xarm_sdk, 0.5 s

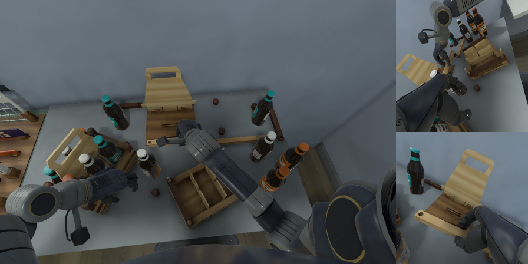R 439 25 95, 7 26 -96, 100 -2 7, 15, tips 15 30 125, 24 60 126, 7 60 125, -10 43 56, -22 42 51. L 250 203 132, -1 0 -100, -58 81 0, 41, tips 15 -19 124, 24 -75 125, 6 -74 125, -10 -40 66, -21 -39 59. Base. Head -6 60. Camera 98 -5 735, 49 -5 -87, -10 -99 0
right.set_servo_cartesian([438.8, 25.4, 94.8, 175.8, -15.1, 89.8])
right.set_gripper_position(134)
right.move_thumb(14.7, 30.0, 124.5)
right.move_index(23.5, 60.0, 125.8)
right.move_middle(6.5, 60.2, 125.4)
right.move_ring(-9.8, 43.2, 55.5)
right.move_little(-21.9, 41.6, 50.9)
left.set_servo_cartesian([249.9, 203.2, 132.3, 179.8, -0.4, -144.4])
left.set_gripper_position(363)
left.move_thumb(15.4, -18.5, 124.5)
left.move_index(23.8, -74.7, 125.2)
left.move_middle(5.8, -74.3, 125.1)
left.move_ring(-9.8, -40.4, 65.7)
left.move_little(-21.5, -39.3, 59.2)
base.move(0.0, 0.0, 0.0)
head.move(-5.7, 60.1)

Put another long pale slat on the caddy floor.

right.set_servo_cartesian([430.1, -13.8, 140.5, 175.8, -15.0, 89.9])
right.set_gripper_position(5)
right.move_thumb(16.9, 46.1, 119.4)
right.move_index(22.7, 51.6, 122.6)
right.move_middle(6.0, 52.8, 122.4)
right.move_ring(-10.0, 42.6, 55.6)
right.move_little(-21.5, 41.6, 50.9)
left.move_thumb(15.3, -18.8, 124.5)
left.move_index(23.7, -75.2, 125.1)
left.move_ring(-9.8, -40.4, 65.6)
left.move_little(-21.3, -39.3, 59.2)
base.move(0.2, 0.1, 0.0)
head.move(-5.8, 60.1)
